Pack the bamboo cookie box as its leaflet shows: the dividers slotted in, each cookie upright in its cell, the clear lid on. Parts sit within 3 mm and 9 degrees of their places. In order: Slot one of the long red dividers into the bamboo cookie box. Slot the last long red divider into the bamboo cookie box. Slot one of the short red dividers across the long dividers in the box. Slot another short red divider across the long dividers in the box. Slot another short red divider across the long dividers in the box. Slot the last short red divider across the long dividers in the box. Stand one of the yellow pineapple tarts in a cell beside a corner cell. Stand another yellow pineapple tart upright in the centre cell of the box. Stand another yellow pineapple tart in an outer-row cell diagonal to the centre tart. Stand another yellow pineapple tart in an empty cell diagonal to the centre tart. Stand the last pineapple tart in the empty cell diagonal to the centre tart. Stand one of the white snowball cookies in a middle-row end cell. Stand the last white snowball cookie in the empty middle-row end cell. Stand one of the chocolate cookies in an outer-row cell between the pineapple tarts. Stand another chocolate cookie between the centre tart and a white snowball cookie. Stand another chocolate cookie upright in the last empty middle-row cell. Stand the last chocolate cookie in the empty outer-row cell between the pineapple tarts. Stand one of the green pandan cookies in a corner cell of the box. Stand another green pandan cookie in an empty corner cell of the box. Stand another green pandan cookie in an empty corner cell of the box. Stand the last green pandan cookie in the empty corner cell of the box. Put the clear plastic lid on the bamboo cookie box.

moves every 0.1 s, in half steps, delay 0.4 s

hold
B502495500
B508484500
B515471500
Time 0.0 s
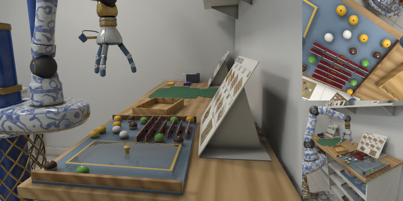C511 R466518487501600501519499598142t500418647i571541647m429541647e402434531

B518465500
B516469500
B510482500
hold
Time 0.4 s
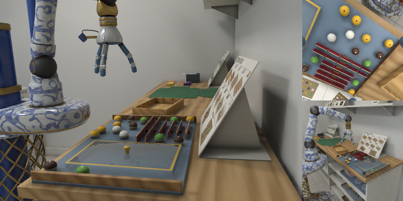C511 R468518480501600501519499598142t500418647i571541647m429541647e404434525

hold
hold
hold
hold
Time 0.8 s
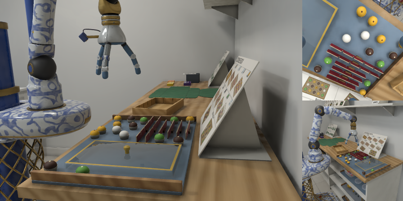C511 R471518471501600501519499598142t500418647i571541647m429541647e407434515

hold
R501502501500504500500t500503500i497499500m503499500
R503504503500508500500t500509500i492496500m508496500
R506508505500512500500t500512500i490494500m510494500
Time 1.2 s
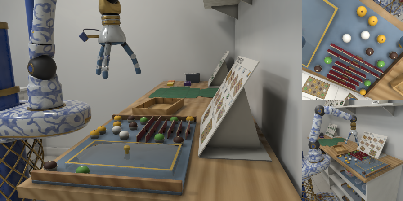C511 R471518471501600501519499598142t500418647i571541647m429541647e407434515

R507510507500516500500t500510500i491494500m509494500
R512514508500524500500t500507500i491495500m509495500
R513516509500528500500t500506500i491495500m509495500
R516520509500532500500t500505500i491495500m509495500
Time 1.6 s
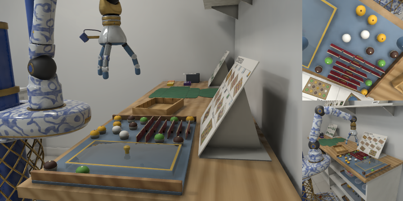C511 R471519471501600501524499597130t500427647i563537647m437537647e407434515

R516522509500532500500t500506500i491495500m509495500
R518522510500534500500t500507500i497498500m503498500
R518520510500534500500t500508500i497498500m503498500
R518520510500534500500t500503500i500500499m500500499
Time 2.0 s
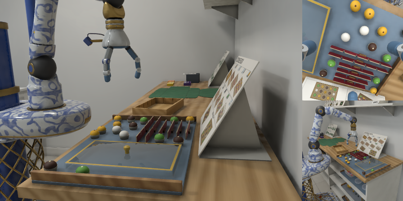C511 R474522473501600501543499590108t500436647i552530647m448530647e410435515

R518518510501532499500t500503500i489494499m511494499
R518518510501532499500t500499500i499499500m501499500
R516520509500530500500t500503499i500499500m501500500
R513516509500524500500i503502500m497502500
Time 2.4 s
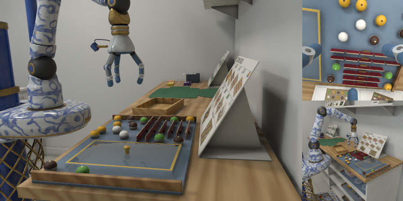C511 R478527475501600500564499577095t500444647i548528647m452528647e413436514

R509510508499520499500t500503500
R506508505499514499500
R503506503500508500500
R501502501
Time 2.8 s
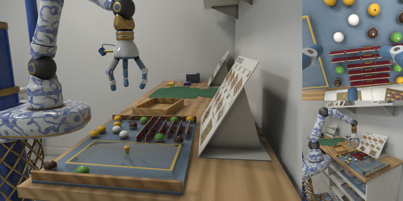C511 R482531477501600500578499562089t500446646i545526647m455526647e416437514

hold
hold
hold
R500502500500504500500t500502500i498498500m502498500
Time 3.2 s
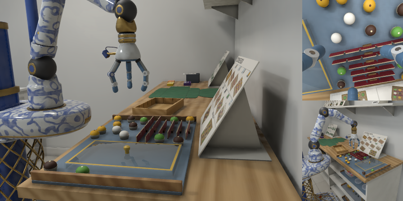C511 R483532478501600500583499556090t500447647i546527646m454527646e417438514

R503506503500508500500t500508500i493496500m507495500
R507512504500512500500t500512500i490494500m510494500
R512516505500518500500t500512500i489494500m511494500
R516522506500524500500t500512500i490494500m511494500
R519526509500528500500t500512500i490494500m510494500
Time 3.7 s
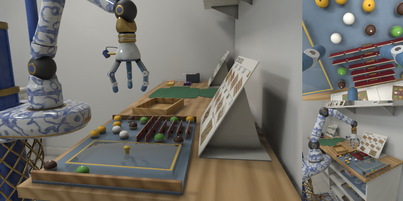C511 R483532478501600500584499554085t500450647i544525646m456525646e417438514

R519530512500532500500t500513500i490494500m510494500
R519530512500534500500t500508500i490494500m510494500
R518532510499534499500t500506500i496498500m504498500
R519532509499534499500i496498500m504498500
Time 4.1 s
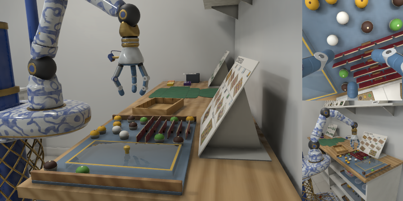C511 R486537480501600500592499539055t500465647i531518647m469518647e421439513

R519532512501536499500t500504499i497498499m503498499
R520530513501536499500t500507497i491495497m509495497
R519528512500532500500t500502500i499499500m501499500
R519526509500530500500t500498501
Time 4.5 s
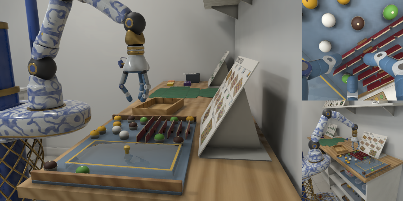C511 R491544482501600499599499515036t500475647i523514647m477513647e426442513

R516524506499526499500
R513518504499520499500i501501501
R507512504500512500500
R504506501500508500500
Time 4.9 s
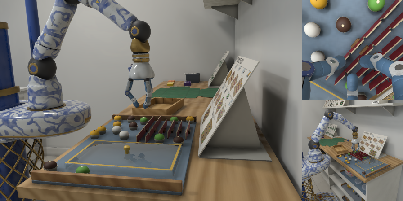C511 R495550484501600499600499491028t500478646i520511646m481511646e432445514

hold
R501500501
hold
R500500500
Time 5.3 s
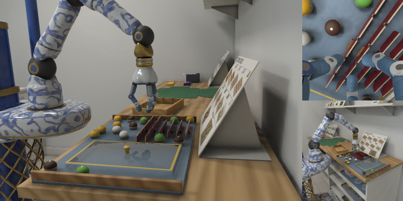C511 R497553485501600499598499480032t500476647i521512647m479511646e434446514

hold
R499504499
R500510500
R497518500500502500500
R496524502
R496530502
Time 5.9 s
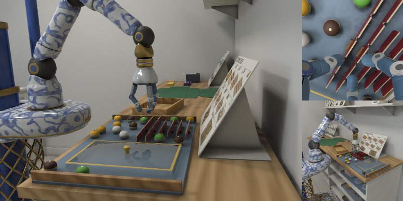C511 R497553485501600499598499480032t500476647i521512647m479512646e434447514

R499534501
R499538501
R499540499
R499534499
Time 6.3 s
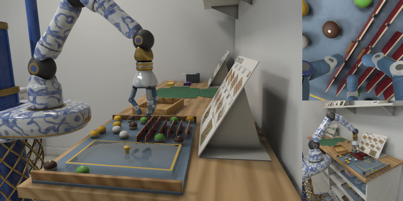C511 R497557485501600499598499479032t500476647i521512647m479511646e436448514

R499526501
R500516503
R501512501
hold
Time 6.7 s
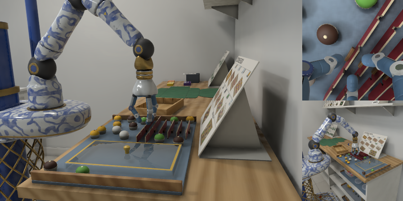C511 R496565485501600499598499479032t500476647i521512647m479511646e440451512

hold
hold
hold
Rt500503500i497498500m502499500
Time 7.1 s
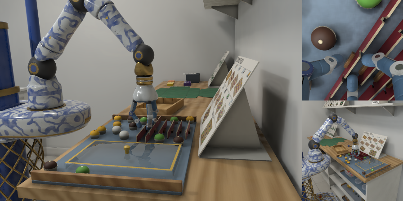C511 R496569485501600499598499479032t500476647i521512647m479511646e441452512

Rt500505500i495497500m504498500
R503500500t500506500
Rt500505500i495497500m504498500
Rt500505500i495497500m504498500
Rt500505500i495497500m504498500
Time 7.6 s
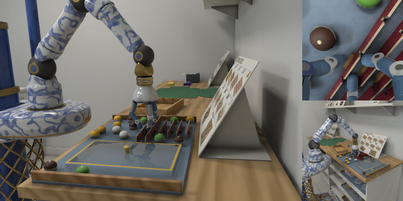C511 R496569485501600499598499479027t500478647i519511647m481511646e441452512

Rt500505500i495497500m504498500
Rt500505500i499499499m504498500
Rt500505500m500500499
Rt500506499m500500499
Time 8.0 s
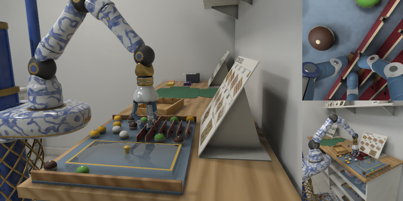C511 R497569485501600499598499479016t500485647i514508647m485508647e441452512

Rt500506497i489494495m509495496
Rt500514491i477486486m521488487
Rt500523484i467481475m531482477
Rt500525483i465480472m533481474
hold
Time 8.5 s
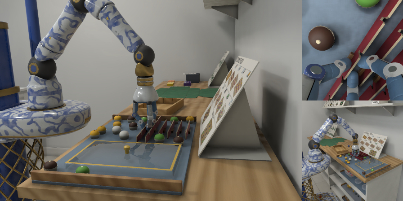C511 R497569485501600499598499479012t500490647i514508648m486508647e441452512

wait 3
R499500499500500500500
hold
hold
R500496500
R500492500
R500484500
R501476499
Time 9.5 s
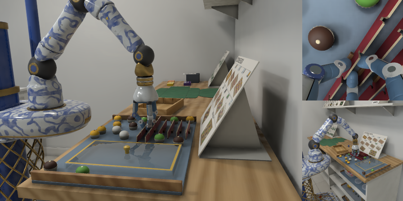C511 R497569485501600499598498479012t500489647i514507648m486508647e441452512

R501466499
R501466499i472483476m525484478
R500476500m523485480
R499482501
R497486500
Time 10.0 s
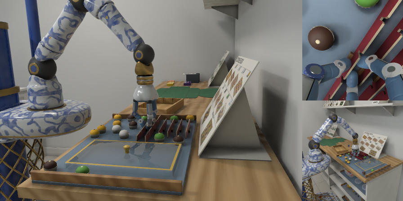C511 R497566485502600499598498479000t500492645i505505644m495505643e439450512

R499490499
hold
hold
hold
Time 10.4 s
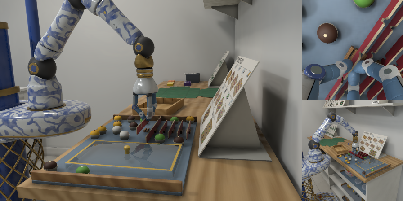C511 R497561485501600499598498479000t500492645i505505644m495505643e437449513

R500492506
R501482511
R504468520500502500500
R506460529
R511452548500502500500
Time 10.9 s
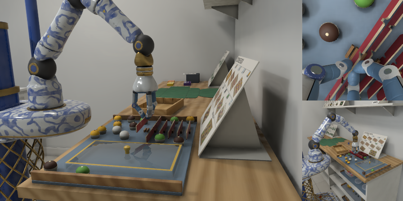C511 R497560485501600499598499479000t500492645i505505644m495505643e437448513

R515452564500504500500
R518458581500504500500
R520472591501506501500
R522484595501506501500
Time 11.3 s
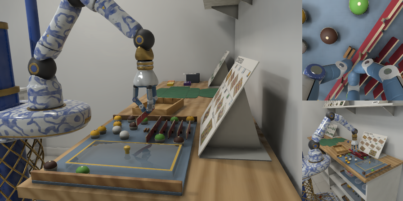C511 R498553490501600498598498478000t500492645i505505644m495505643e433445517

R525490595500506500500
R522494595500504500500
R518496597501504501500
R519494595503506500500
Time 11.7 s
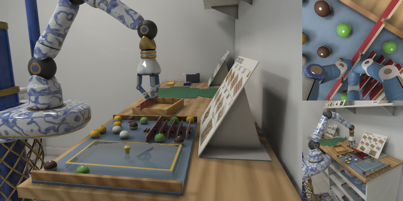C511 R502545507501600498597499474000t500492645i505505644m495505643e432443525

R522494595501506499500
R522492595500506500500
R522492598500506500500
R522492595
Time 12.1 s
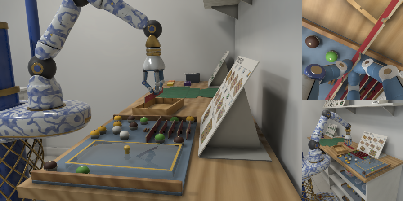C511 R506544527500600498596499471000t500492645i505505644m495505643e433444532

R519492593501504499500
R519492587501506499500
R518492578501506499500
R516494569
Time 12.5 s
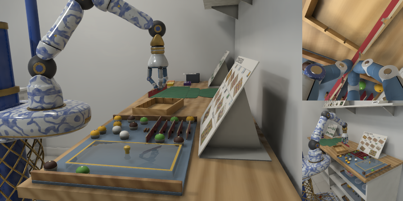C511 R511543547501600498594499466000t500492645i505505644m495505643e437447540

R513496555500502500500
R508496539500502500500
R504498525
R501498511
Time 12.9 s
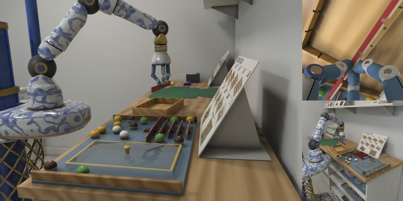C511 R515541565501600498593498463000t500492645i505505644m495505643e440451547

R500500503
hold
hold
R500504500
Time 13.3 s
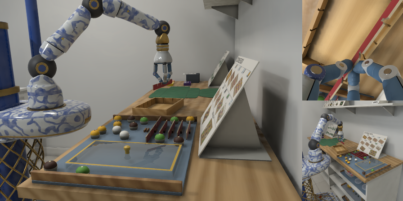C511 R517540573501600498593498462000t500492645i505505644m495505643e441453550

R500512500
R501522501
R501530501503500500500
R501540501
R500546500
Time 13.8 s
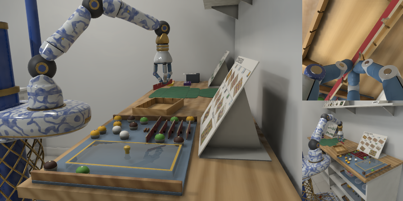C511 R517541573501600498593498462000t500492645i505505644m495505643e442453550

R500550500
R501548501501500501500
R503540500
R501532499
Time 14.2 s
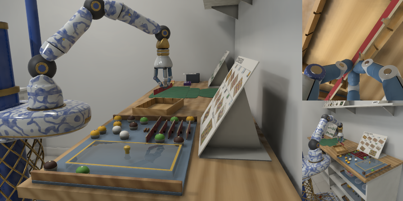C511 R517548573501600499593499462000t500492645i505505644m495505643e444456550

R500520500
R500514500
hold
hold
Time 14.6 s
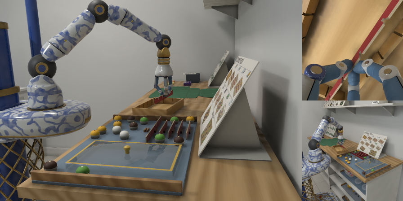C511 R517558573500600500593500462000t500492645i505505644m495505643e447459551

hold
hold
hold
R500500500
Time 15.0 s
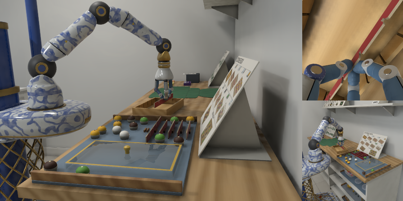C511 R518560573500600500593500462000t500492645i505505644m495505643e448460551

R501502499
R501504499
R501504499
R500504500
R500504500
R500504500
R500506500
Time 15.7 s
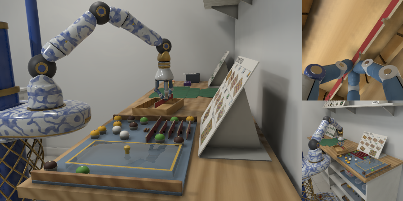C511 R518561573500600500593500462000t500492645i505505644m495505643e448460551

R500506500
R500508500
R500510500
R500510500
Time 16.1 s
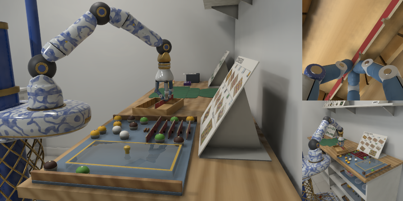C511 R518562573500600500593500462000t500492645i505505644m495505643e449461551

R500510500
R500512500
R500512500
R500512500
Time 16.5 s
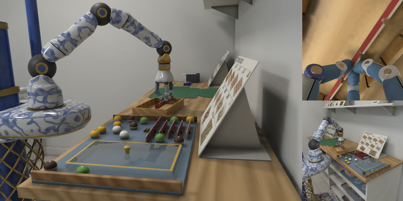C511 R518564573500600500593500462000t500492645i505505644m495505643e449461551

R499510501
R499510501
R500508500
R500508500
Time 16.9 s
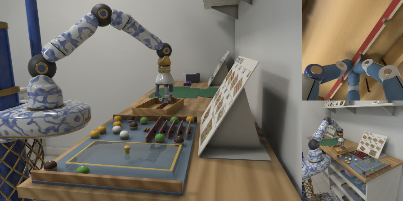C511 R518566573500600500593500462000t500492645i505505644m495505643e450462552

R500506500
R500504500
R500504500
hold
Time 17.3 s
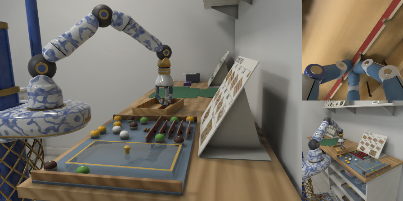C511 R518568573500600500593500462000t500492645i505505644m495505643e451463552

R500502500
R500502500
hold
hold
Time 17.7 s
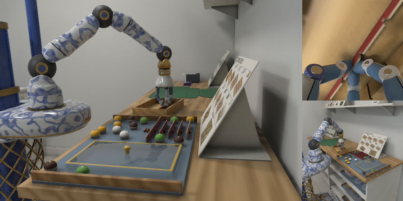C511 R518570573500600500593500462000t500492645i505505644m495505643e451464552

Rt500512493i486491490m513492491
Rt500499500i499500500m501500500
Ri501500500m499500500
Rt500499500i501501500m499501500
Rt500499499i501501499m499501499
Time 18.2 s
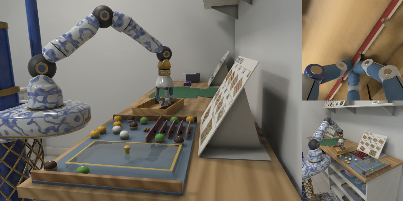C511 R518570573500600500593500462000t500492645i505505644m495505643e451464552

Rt500498499i502501499m498501499
Rt500490500i508504501m491504501
Rt500487501i511504502m489504503
Rt500490501i510504502
Rt500496501
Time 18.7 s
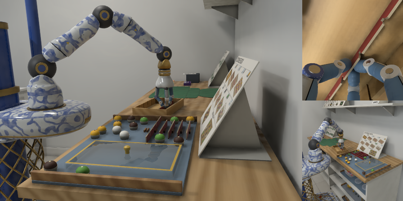C511 R518570573500600500593500462005t500489646i507507644m492507643e451464552

Ri503501501m497501501
Ri502500500
hold
Ri501500500
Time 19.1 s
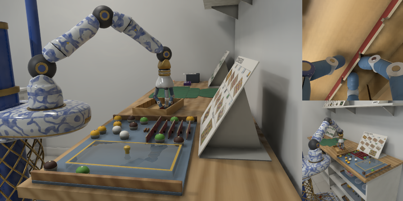C511 R518570573500600500593500462026t500477646i517511646m482510646e451464552

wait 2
R499496499
R499492499
R501484499
R501478499
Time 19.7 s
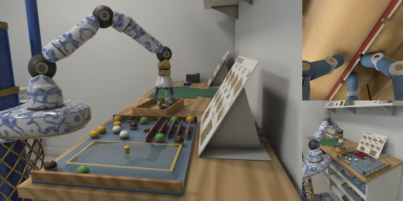C511 R518570573500600500593500462029t500477647i520511646m481511646e451464552

R500472500
R500468500
R500470500
R500478500
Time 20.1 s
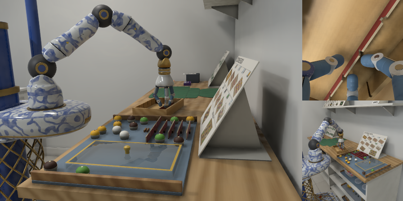C511 R518567573500600500593500462029t500477647i520511646m481511646e450463552

R500486500
R500490500
hold
hold
